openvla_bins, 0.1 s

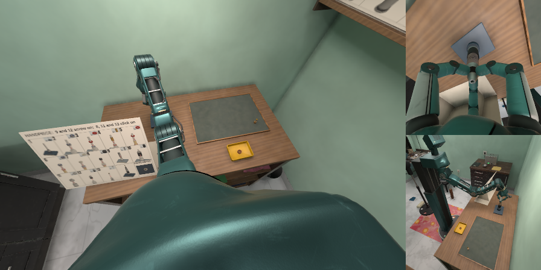R -251 -176 706, -1 52 86, 64 66 -39, 14, tips 0 -16 136, 12 7 136, -13 8 136. Base. Camera 1494, 0 -52 -86

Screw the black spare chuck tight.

128 128 128 128 128 128 26 128 126 129 130 129 129 126 129 129 128 128 128
